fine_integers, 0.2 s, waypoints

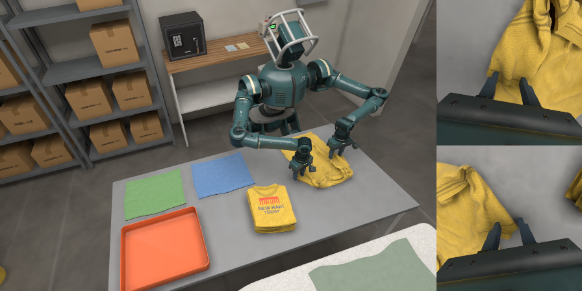R 480 -117 824, 0 0 -100, 27 -96 0, 36. L 423 128 828, 0 0 -100, 2 -100 0, 45. Base. Camera 1179 -643 1818, -72 14 -68, 27 96 -9
48014,-11730,82391,31102,4276,52,3618,42347,12828,82812,-31411,-257,76,4537,0,0,0

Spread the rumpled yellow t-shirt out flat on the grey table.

48011,-11739,82398,31102,4273,48,3672,42424,12782,82812,-31413,-255,66,3537,-16,26,1
